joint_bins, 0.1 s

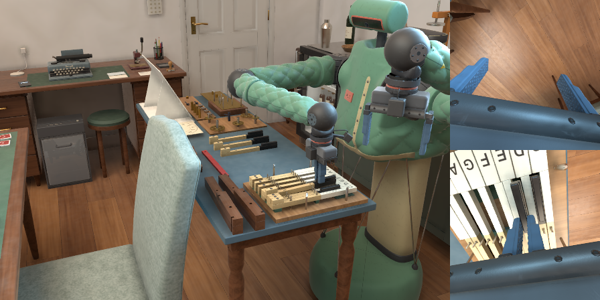R joints 93 -9 -88 92 -86 91 -79, 544 384 899, -3 0 -100, 0 100 0, 9. L joints 147 82 -120 91 97 -116 49, 598 752 1165, 0 0 -100, -64 77 0, 110. Torso joints 524. Camera 1269 1499 1557, -31 -86 -39, -94 35 -2

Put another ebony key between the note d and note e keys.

128 128 128 128 128 128 128 1 128 128 128 128 128 128 128 255 128
